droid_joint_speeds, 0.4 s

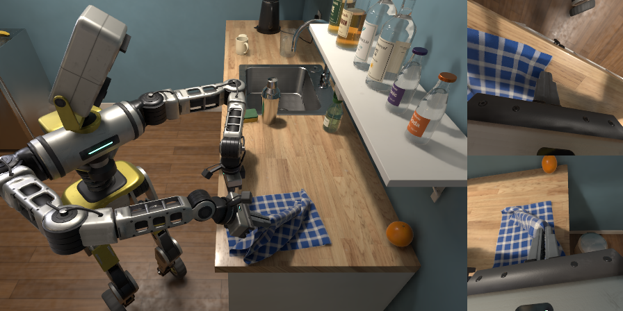R joints 96 -4 -100 65 -97 30 19, 566 215 1064, 44 69 -58, 85 -53 1, 4. L joints 85 72 -90 123 86 -87 109, 358 289 953, 0 0 -100, -85 53 0, 0. Torso joints 437. Camera 859 -202 1775, -52 52 -68, 71 71 0

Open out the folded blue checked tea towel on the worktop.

[0.00, 0.00, 0.00, 0.00, 0.00, 0.00, 0.00, 0.95, -0.05, -0.15, -0.02, -0.07, -0.05, 0.04, 0.08, 0.64, 0.000]
